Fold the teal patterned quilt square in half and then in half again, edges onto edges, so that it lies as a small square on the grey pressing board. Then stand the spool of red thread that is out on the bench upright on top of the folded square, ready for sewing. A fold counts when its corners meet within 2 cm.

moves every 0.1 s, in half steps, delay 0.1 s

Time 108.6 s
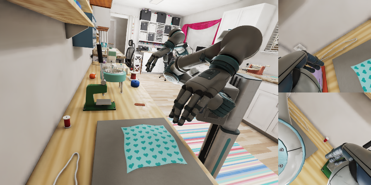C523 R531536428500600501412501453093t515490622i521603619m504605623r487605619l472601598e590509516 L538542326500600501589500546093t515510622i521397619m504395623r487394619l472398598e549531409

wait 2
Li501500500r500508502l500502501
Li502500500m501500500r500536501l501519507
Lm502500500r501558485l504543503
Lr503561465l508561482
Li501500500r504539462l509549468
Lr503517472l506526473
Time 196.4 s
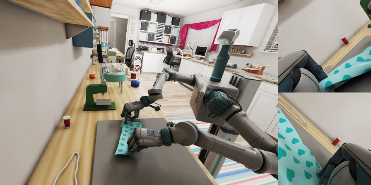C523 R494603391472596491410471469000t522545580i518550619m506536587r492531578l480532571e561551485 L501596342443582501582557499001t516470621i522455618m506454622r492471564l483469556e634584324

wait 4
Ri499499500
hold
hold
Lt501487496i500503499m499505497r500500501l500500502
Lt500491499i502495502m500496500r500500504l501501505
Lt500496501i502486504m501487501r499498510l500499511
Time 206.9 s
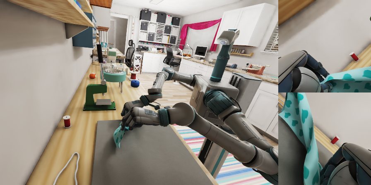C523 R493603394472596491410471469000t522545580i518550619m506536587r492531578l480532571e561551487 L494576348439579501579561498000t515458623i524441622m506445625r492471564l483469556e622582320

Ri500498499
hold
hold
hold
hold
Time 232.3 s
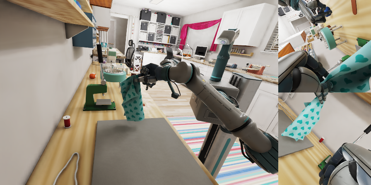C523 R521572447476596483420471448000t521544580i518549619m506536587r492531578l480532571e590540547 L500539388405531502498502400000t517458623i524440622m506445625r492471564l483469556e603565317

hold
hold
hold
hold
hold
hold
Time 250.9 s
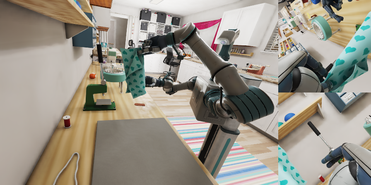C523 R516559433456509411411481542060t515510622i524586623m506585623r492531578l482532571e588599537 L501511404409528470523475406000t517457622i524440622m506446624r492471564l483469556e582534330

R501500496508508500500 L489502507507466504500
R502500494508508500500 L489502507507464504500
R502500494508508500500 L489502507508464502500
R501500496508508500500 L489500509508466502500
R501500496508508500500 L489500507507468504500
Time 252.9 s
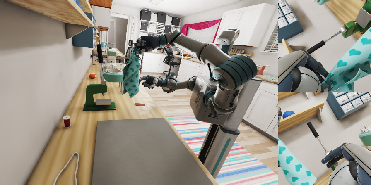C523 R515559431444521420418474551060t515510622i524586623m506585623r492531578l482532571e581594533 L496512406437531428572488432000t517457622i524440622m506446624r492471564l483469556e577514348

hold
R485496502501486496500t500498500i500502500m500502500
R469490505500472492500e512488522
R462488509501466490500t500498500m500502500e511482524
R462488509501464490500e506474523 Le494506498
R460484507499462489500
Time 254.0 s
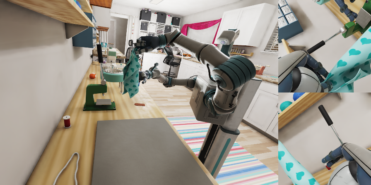C523 R501554431493526404401486504065t515508622i524588623m506587623r492531578l482532571e579579538 L496512406437531428572488432000t517457622i524440622m506446624r492471564l483469556e576515348

R494508458500494500500
R496512457500494500500
R498512458500494500500e482510471
R500512458500496500500e482512469
R500510465500496500500
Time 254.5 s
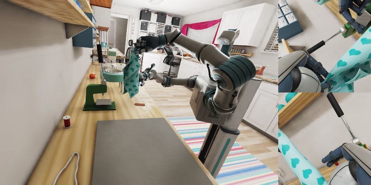C523 R500557420499526404401487497065t515508622i524588623m506587623r492531578l482532571e573580531 L496512406438531428572488432000t517457622i524440622m506446624r492471564l483469556e576515348

R500506473
R500504487
hold
hold
hold
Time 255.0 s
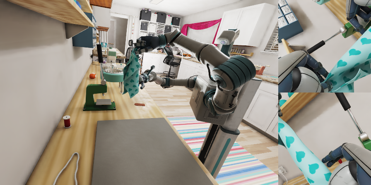C523 R500558415501526404401487496065t515508622i524588623m506587623r492531578l482532571e572581528 L496512406437531428572488432000t517457622i524440622m506446624r492471564l483469556e576515348

Rt500504500i500498500m500495500
hold
Rt500504500i500497500m500495500
Rt500503500i500497500m500495500
Ri500497500m500495500
Rt500497500i500497500m500495500
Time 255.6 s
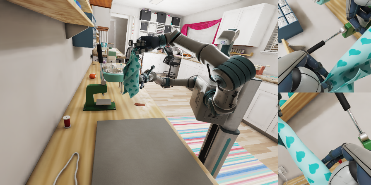C523 R500558415501526404401487496055t515512622i524584623m506581623r492531578l482532571e572581528 L496512406437531428572488432000t517457622i524440622m506446624r492471564l483469556e576515348

Ri500497500m500495500
Ri500497500m500495500
Ri500497500m500495500
Ri500497500m500495500
Ri500497500m500495500
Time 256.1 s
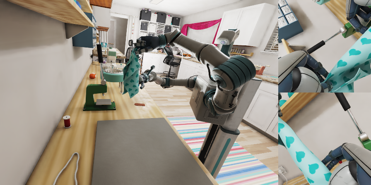C523 R500558415501526404401487496052t515509622i524579623m506573623r492531578l482532571e572581528 L496512406437531428572488432000t517457622i524440622m506446624r492471564l483469556e576515348

Ri500496500m500495500
Ri500495500m500495500
Ri500494500m500495500
Ri500493500m500495500
Ri500493500m500495500
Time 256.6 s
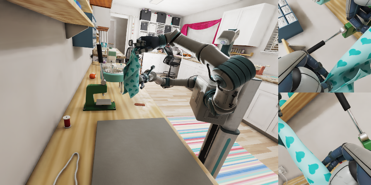C523 R500558415501526404401487496044t515509622i524572623m506565623r492531578l482532571e572581528 L496512406437531428572488432000t517457622i524440622m506446624r492471564l483469556e576515348

Ri500493500m500495500
Ri500493499m500495500
Ri500493499m500495500
Ri500494499m500495500
Ri500497500m500495500
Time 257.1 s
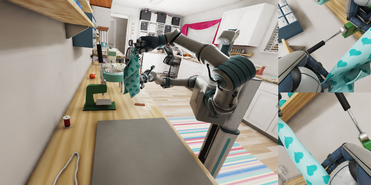C523 R500558415501526404401487496036t515509622i524562623m506558623r492531578l482532571e572581528 L496512406437531428572488432000t517457622i524440622m506446624r492471564l483469556e576515348

Rm500495500
Ri500498499m500495500
Ri500496499m500495500
Ri500498500m500495500
Ri500502501
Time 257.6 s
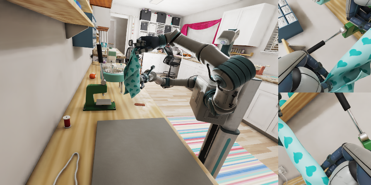C523 R500558415501526404401487496029t515509622i524557622m506550623r492531578l482532571e572581528 L496512406437531428572488432000t517457622i524440622m506446624r492471564l483469556e576515348

Ri500502501
Ri500496499
hold
hold
Ri500495499
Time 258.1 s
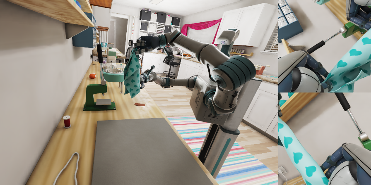C523 R500558415501526404401487496027t515509622i524554621m506547623r492531578l482532571e572581528 L496512406437531428572488432000t517457622i524440622m506446624r492471564l483469556e576515348

Ri500496499
Ri500496499
Rt500506500i499498500m500497499r500500499l501500499
Rt500514499i498496499m499494497r500499496l501499497
Rt501520497i498494497m499492495l502499496
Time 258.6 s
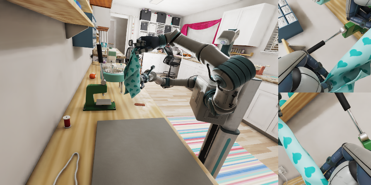C523 R500558415501526404401487496023t515510622i524549620m506546623r492531578l482532570e572581528 L496512406437531428572488432000t517457622i524440622m506446624r492471564l483469556e576515348

Rt501516497i498493497r500499496l502499496
Rt501512497i499494497r500499496l502500496
Rt500509498r500499496l501499496
Rt500510498r500499496l501499496
Ri499498499r500499496l501499496
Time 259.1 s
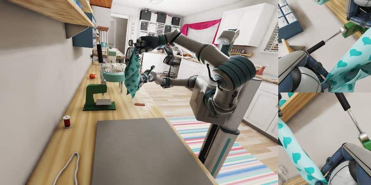C523 R500558415501526404401487496000t516528620i523543617m505541619r492530572l483531563e572581528 L496512406437531428572488432000t517457622i524440622m506446624r492471564l483469556e576515348

Rt500510498r500499496l501500497
Ri498498499r500499496l501500497
Rr500499496
Rr500500496l500501498
Rt500509497r500500496
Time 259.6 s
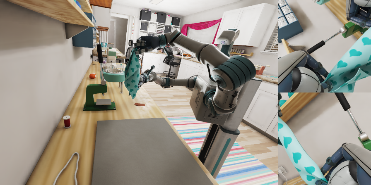C523 R500558415501526404401487496000t516529620i522544617m504542620r492528567l484530558e572581528 L496512406437531428572488432000t517457622i524440622m506446624r492471564l483469556e576515348

Ri499496498
Rr500500497
hold
hold
hold
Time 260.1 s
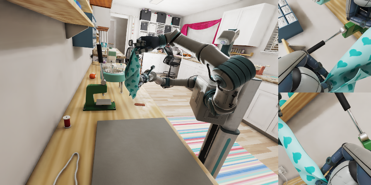C523 R500558415501526404401487496000t516529620i523544617m504542620r492528564l483531557e572581528 L496512406437531428572488432000t517457622i524440622m506446624r492471564l483469556e576515348

Ri498497499
hold
hold
hold
hold
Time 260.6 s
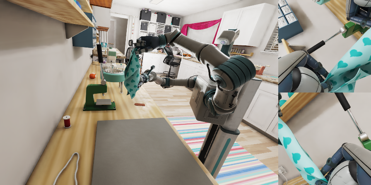C523 R500558415501526404401487496000t516529620i522544617m504542620r492528564l483531557e572581528 L496512406437531428572488432000t517457622i524440622m506446624r492471564l483469556e576515348

hold
hold
hold
hold
hold
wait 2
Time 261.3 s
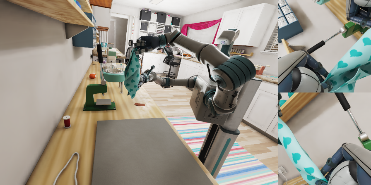C523 R500558415501526404401487496000t516529620i522544617m504542620r492528564l483531557e572581528 L496512406437531428572488432000t517457622i524440622m506446624r492471564l483469556e576515348

hold
hold
R496498499503502505500 L498502493508500502500
R494496500505506510500 L496506484513500506500
R492498500509510513500 L494508477517500507500
R492500500510510514500 L493508475519500508500
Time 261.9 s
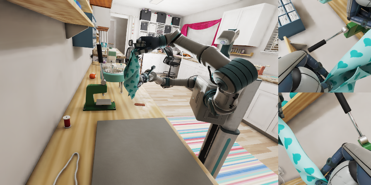C523 R499558415497529404402482498000t516529620i522544617m504542620r492528564l483531557e572580528 L496513404437533430572494431000t517457622i524440622m506446624r492471564l483469556e577517345

R490500499510510514500 L492508477519500508500
R489500501510512514500 L492508477519500508500
R492500500510512514500 L492510477520500510500
R492500500510512514500 L491510474522500511500
R490500499512512516500 L492512472522502509500
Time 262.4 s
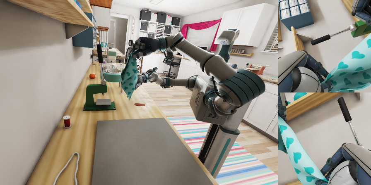C523 R496558415481538409406468506000t516529620i522544617m504542620r492528564l483531557e571580526 L493515397433541438572515432000t517457622i524440622m506446624r492471564l483469556e579526336

R488502498512512516500 L492514472522500509500
R488502498512512516500 L492516472524500511500
R487502500513514519500e496512486 L491516474524500511500
R488502498513514519500 L492516472524500509500
R488502498513514519500 L492518472524500509500
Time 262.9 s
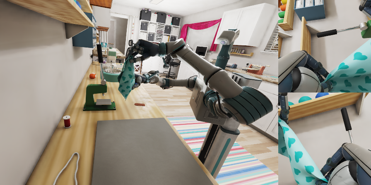C523 R492559415466543416413453512000t516529620i522544617m504542620r492528564l483531557e570581524 L491519391429546447569534436000t517457622i524440622m506446624r492471564l483469556e581534330

R485502500513514519500 L492520472526500512500
R486500498514514517500 L492520472526500512500
R484500497516512515500 L490520472525498508500
R484498497519508512500 L489522474525494501500
R482500499520504508500 L489524476526490497500
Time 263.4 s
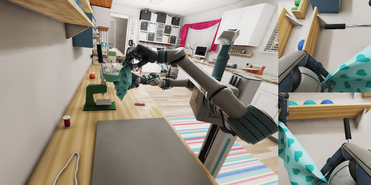C523 R488559415450547428423438514000t516529620i522544617m504542620r492528564l483531557e568581521 L488524384425552458566553448000t517457622i524440622m506446624r492471564l483469556e585546324

R481498500524502505500e490468493 L489526474525488495500
R482498499524502503500 L489530474525488493500
R480498498524502503500 L489532474526488491500
R477498499524502503500 L487534473526488491500
R477498499524502503500 L487536473525488493500
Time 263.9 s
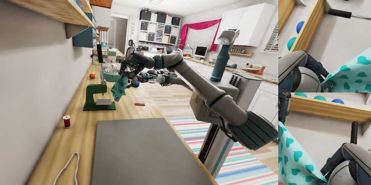C523 R482559415445559441426433501000t516529620i522544617m504542620r492528564l483531557e565573519 L486533377433565465574559469000t517457622i524440622m506446624r492471564l483469556e586550323

R480498496524502503500 L489538476525488493500
R480498496524502503500 L490538478525490493500
R480496496522502503500 L490538478523490492500
R481496494522502505500t500509497e494474479 L491538481523488492500
R481498492524502505500e494472477 L491538483523488492500
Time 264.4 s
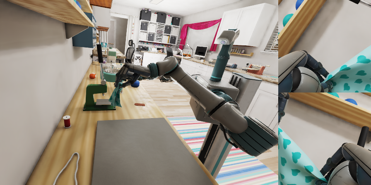C523 R476559415442569457428432486000t516529620i522544617m504542620r492528564l483531557e563561514 L483545370442578476581558493000t517457622i524440622m506446624r492471564l483469556e588555321

R482498490522502503500e495470475 L490536484523490492500
R482496490519500500500e496472478 L492532485519488491500
R485500489517496499500 L493532488516486490500
R484500491515494498500 L491530489514484490500
R484500491514494496500 L491530489514484488500
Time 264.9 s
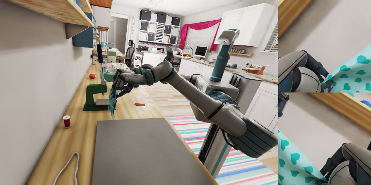C523 R471559413442575468429434474000t516530620i522544617m504542620r492528564l483531557e562555509 L481553367450585484585552511000t517457622i524440622m506446624r492471564l483469556e588555321

R485498489514496496500 L493526489512486487500
R485498487513496498500 L495524490510486486500
R485498487511494497500 L494524492510486488500
R486498490511494497500 L494524492509486490500
R488500490511496497500 L494524492509488490500
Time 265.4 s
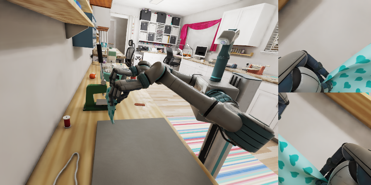C523 R467559410446580475429441463000t516530620i522544617m504542620r492528564l483531557e561550502 L479561365462592488587540528000t517457622i524440622m506446624r492471564l483469556e585552323

R489498488509496499500 L495520494509490492500
R494500494504498499500 L499510498506494495500
hold
L500500500
hold
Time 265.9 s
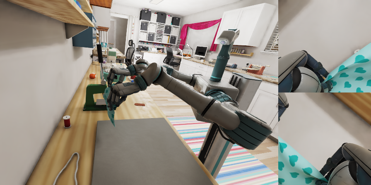C523 R466559408447582478429443458000t516530620i522544617m504542620r492528564l483531557e561548497 L479564364467594491587534535000t517457622i524440622m506446624r492471564l483469556e583550324

hold
hold
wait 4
R497500497502498501500 L491506495499498504500
R493500496 L480510492500498508500
R492500493501498502500 L476514491499498510500
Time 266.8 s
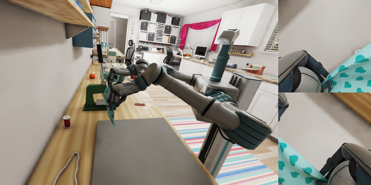C523 R465559408447582479429443457000t517530620i522544617m504542620r492528564l483531557e561548496 L477565363465593490586536536000t517457622i524440622m506446625r492471564l483469556e583551324

R494500494503496505500 L477516493498498512500
R495500494503496505500 L481516494498498514500
R495498494501496504500 L483516495498498514500
R495500494501496504500 L485516495498498514500
R495500494503496505500 L487518496498498514500
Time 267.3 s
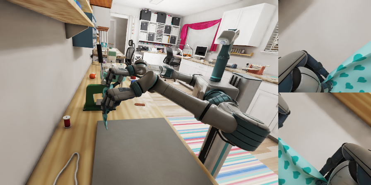C523 R463558406445581478433442454000t517530620i522544617m504541620r492528564l483531557e561549495 L471569361455588488581546536000t517457622i524440622m506446625r492471564l483469556e583553324

R497500497503496505500 L490518497498498514500
R499500498503496505500i499496498 L492518500499498516500
R501502498503496505500 L494518500499496516500
R501502496503496505500 L498518501497496516500
R501500498503496505500i498496498 L500518500497498516500
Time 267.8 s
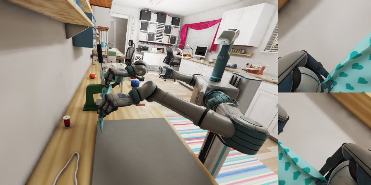C523 R463559405442578478437440450000t517530620i523545618m504541620r492528564l483531557e561549494 L468573361443581485573558537000t517457622i524440622m506446625r492471564l483469556e583555323

R501500496503496505500 L502518501497498516500
R502502499503496505500 L502516501498498514500
R506504500 L507518504499498510500
R515508505 L521518506
R527512508e503510532 L533514508499500502500
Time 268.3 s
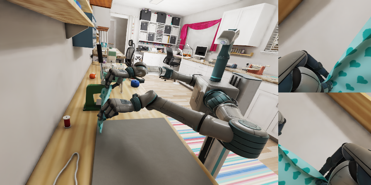C523 R463559404440577478441439447000t517530620i523545618m504541620r492528564l483531557e561550495 L469577362435574483565566537000t517457622i524440622m506446625r492471564l483469556e584557322

R537516509e503512539 L543514511
R538516512e503510539 L546514512
R536514511502498501500 L545514510501500498500
R535514509 L539514510502500494500
R533514508 L537514509502500492500
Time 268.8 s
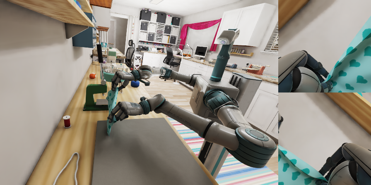C523 R473564407439576478442438447000t517530620i522545618m504541620r492528564l483531557e561552506 L481581365435574483565566537000t517457622i524440622m506446624r492471564l483469556e592565320

R533512508 L535512509502500492500
R531514507 L535514509502500492500
R529514507 L533514508500500492500
R527516506 L529516507501502490500
R527518506502498501500 L525518506502504488500
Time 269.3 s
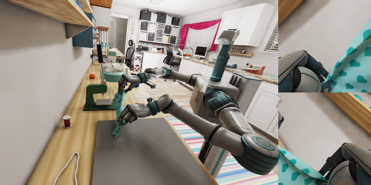C523 R482567409439576478442438447000t517530620i522545618m504541620r492528564l483531557e563553512 L491585367440578484570561538000t517457622i524440622m506446624r492471564l483469556e597569319

R526520504502496501500e505512518 L525518506500506485500
R524518505502496499500e504514516 L524518505500506485500e515508498
R522518505502498499500 L522520505502504488500
R522518505502498501500 L520522504501504490500
R520520502502498501500 L518520503501504490500
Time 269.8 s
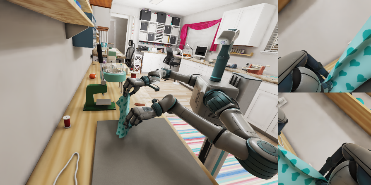C523 R488572411440577478443439444000t517530620i522545618m504541620r492528564l483531557e564556517 L497591369449585488578552535000t517457622i524440622m506446624r492471564l483469556e601572318

R516518503502498501500 L515518505501504490500
R510512503 L510512503
hold
L500502500501500498500
hold
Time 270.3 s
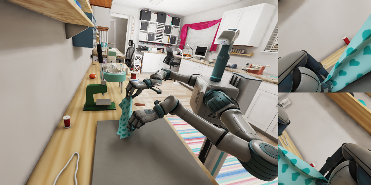C523 R491575411440576478444439443000t517530620i522545618m504541620r492528564l483531557e565557518 L500594370453588489581548534000t517457622i524440622m506446624r492471564l483469556e603573318

hold
R504500499 L504502499501500496500
R506502500 L508504500500502492500
R511504499 L512506502501502490500
R513506500 L512506502501502490500
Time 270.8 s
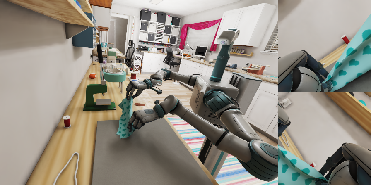C523 R492576411440577478444439443000t517530620i522545618m504541620r492528564l483531557e565557518 L501595370457590490584544533000t517457622i524440622m506446624r492471564l483469556e603574318

R511506499 L513506500501502490500
R508504500502500501500 L510504501501502490500
R506502500 L506502502
L502502501
R500500500
